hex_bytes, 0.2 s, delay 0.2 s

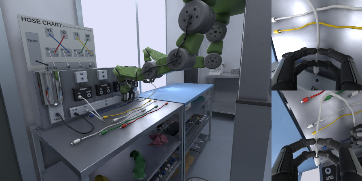R 101 152 1137, 0 100 0, -86 0 -51, 1, tips 19 -9 131, 18 8 131, -18 9 131, -18 -9 131. L -59 272 1034, 24 94 23, -60 33 -73, 1, tips 18 10 130, 18 -7 130, -18 -9 130, -18 9 130. Base. Camera 1163, -1 18 98, 100 5 0

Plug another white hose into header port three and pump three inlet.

800800800800800800FEE8008008008008008008008008008008008007FA804802800800800FFF800800800800800800800800800800800800800800800
